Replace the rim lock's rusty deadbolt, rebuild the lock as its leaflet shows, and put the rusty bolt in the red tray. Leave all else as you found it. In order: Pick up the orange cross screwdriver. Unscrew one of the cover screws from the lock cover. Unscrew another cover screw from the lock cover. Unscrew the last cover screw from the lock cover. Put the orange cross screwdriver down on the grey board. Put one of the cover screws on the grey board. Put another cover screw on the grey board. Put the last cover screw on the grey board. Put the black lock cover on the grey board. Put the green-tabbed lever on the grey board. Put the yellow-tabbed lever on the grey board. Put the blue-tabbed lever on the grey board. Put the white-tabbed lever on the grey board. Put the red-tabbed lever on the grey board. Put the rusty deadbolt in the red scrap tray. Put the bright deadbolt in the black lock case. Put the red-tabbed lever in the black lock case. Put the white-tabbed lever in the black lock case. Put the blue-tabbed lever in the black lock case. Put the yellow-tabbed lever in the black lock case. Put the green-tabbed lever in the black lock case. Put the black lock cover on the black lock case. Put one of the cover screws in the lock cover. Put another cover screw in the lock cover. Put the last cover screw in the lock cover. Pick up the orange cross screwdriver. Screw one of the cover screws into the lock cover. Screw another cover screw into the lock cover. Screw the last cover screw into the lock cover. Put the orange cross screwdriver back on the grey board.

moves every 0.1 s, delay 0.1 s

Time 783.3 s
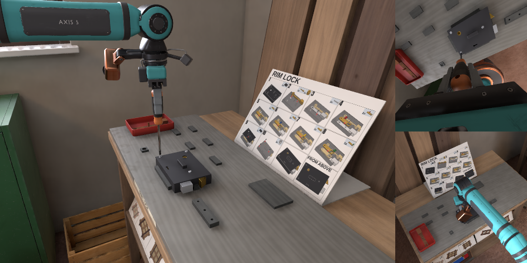C524 R471569441500600500520500402033

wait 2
R499500499
R498502498
R499504499
R499504499
R499504500
hold
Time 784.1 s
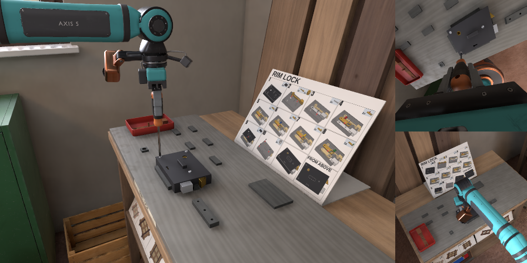C524 R471570441500600500520500402033

R498501499500503500500
R500501499500507501500
R499501499500516501500
R499501499500524501500
R498501499500532500500
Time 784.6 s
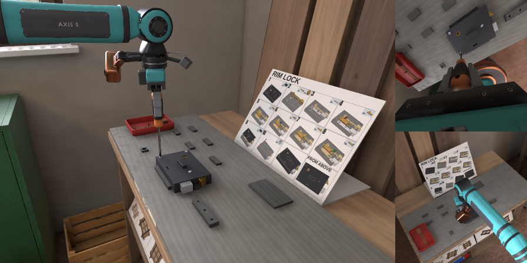C524 R471571441500600500512500401033

R497501499500536500500
R499501499500539501500
R498501499500540501500
R498501500500541501500
R497501500500541500500
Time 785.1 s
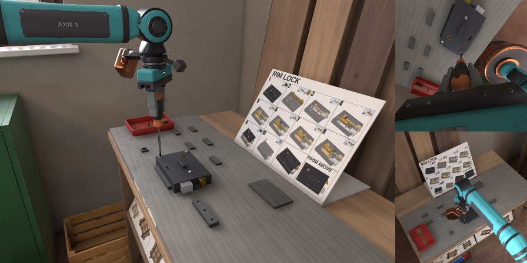C524 R471571440500600500459500409033

R498501499500541501500
R499501500500541501500
R499501500500541501500
R497501500500540500500
R497501499501540500500
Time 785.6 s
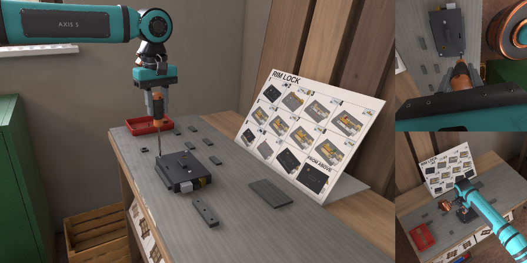C524 R470571441500600500413500450033

R497501499501540500500
R498501501500541501500
R498501500500541501500
R498501500500541501500
R498500499501540501500
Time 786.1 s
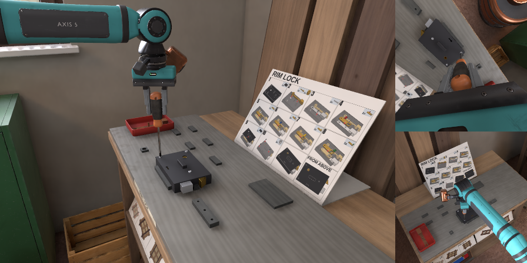C524 R470571441500600500400500510033

R498500501500540501500
R498500501500541501500
R497500502500541500500
R498500502500541500500
R497500501501540500500
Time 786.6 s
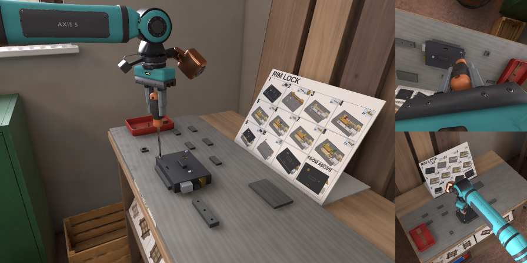C524 R470571441500600500425500566033

R499500501501540501500
R499500501501541501500
R499500501501541501500
R499500501501541501500
R498500501501540500500
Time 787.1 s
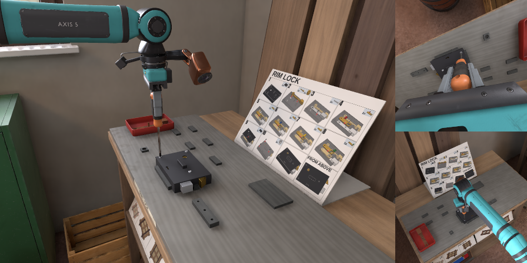C524 R470571441500600499477501597033

R500500501501540501500
R500501500501541501500
R501501500501541501500
R500501500501541500500
R500501501500541500500
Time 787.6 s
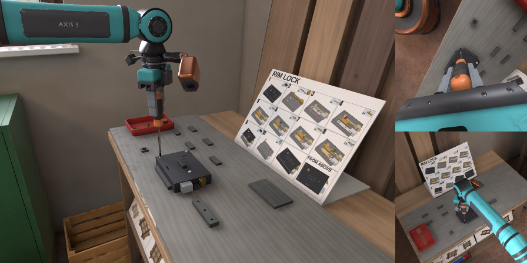C524 R470571441500600500537500593033

R500501501500542500500
R500501501500542500500
R499501500501541500500
R500501500501538500500
R500501499501534500500
